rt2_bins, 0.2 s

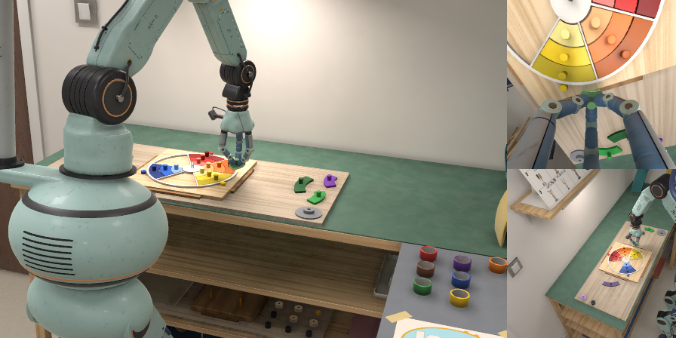R 406 -159 80, 0 0 -100, 66 -75 0, 8, tips 0 -12 146, 10 6 146, -10 6 146. Base. Camera -1238 -747 734, 89 29 -36, 32 -95 2

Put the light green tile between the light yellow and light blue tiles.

0 123 153 129 128 128 73 255 128 130 126 126 126 126 131 126 125 128 128 128
